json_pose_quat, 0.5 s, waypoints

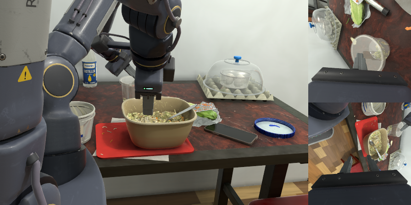R 274 140 984, 11 53 -84, 17 82 54, 46. L 324 688 874, 66 25 -71, -66 -24 -71, 0. Camera 165 -422 1201, 20 91 -36, 98 -19 5
{"right": {"position": [0.274, 0.140, 0.984], "rotation": [0.028, 0.100, 0.954, 0.282], "gripper": 0.046}, "left": {"position": [0.324, 0.688, 0.874], "rotation": [0.315, -0.757, 0.529, -0.218], "gripper": 0.000}}

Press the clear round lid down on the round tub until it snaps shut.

{"left": {"position": [0.319, 0.678, 0.901], "rotation": [0.316, -0.762, 0.523, -0.215]}}
